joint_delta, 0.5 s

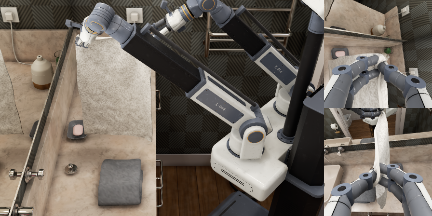R joints -56 134 178 -3 -78 100, 418 346 542, 51 65 -56, 74 -67 -10, 0, tips 0 -6 146, 12 5 147, -12 5 147. L joints 48 130 266 42 -98 106, 581 518 548, 74 -17 -66, 42 -64 64, 0, tips 0 8 146, 12 -6 147, -12 -4 146. Torso joints 615. Camera -540 1280 1308, 53 -56 -63, -72 -70 1

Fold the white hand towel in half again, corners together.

R500500500500500500501t500534477i500473484m500474485 L500500500500501500500t500466477i500527485m500524486
